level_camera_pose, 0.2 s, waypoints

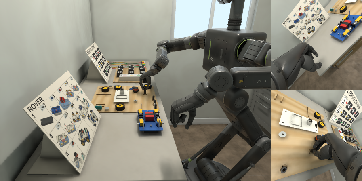R 63 498 1270, 0 100 0, -88 0 48, 4, tips 15 37 124, 24 56 125, 7 56 125, -10 40 61, -21 40 55. L 167 399 645, 0 100 0, 97 0 -23, 15, tips 15 -26 124, 16 -68 125, 6 -44 74, -10 -40 66, -21 -39 60. Base. Camera 551, 0 38 93, 100 0 0
R516625568500600500412500548004t500500500i500500500m500500500r500500500l500500500 L542600411500600500597500477015t500500500i500500500m500500500r500500500l500500500 B500500500

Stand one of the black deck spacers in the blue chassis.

R516625568500600500413500548000t500509497i499495498m500496498r500500497l500500498 L542600411500600500597500477014m500501500l500500499
